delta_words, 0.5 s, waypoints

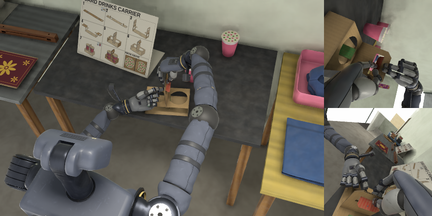R -36 1133 970, -16 98 6, -94 -18 29, 0, tips 13 39 124, 24 50 124, 9 52 125, -10 43 56, -22 42 51. L -69 1134 914, 72 -68 -17, -64 -55 -54, 0, tips 32 -78 95, 28 -118 118, 5 -40 64, -10 -38 59, -22 -38 54. Base. Camera 2104, -4 81 59, 100 4 0

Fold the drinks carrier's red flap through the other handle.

R left 4 down 11 near 1 tipnear 1t506529486i497489495m496487493r500500500l501499501 L right 6 down 4 near 5 tipaway 7 cw 1 tipleft 16t500500500i503524507m500500500r500500500l500500500 B500500500
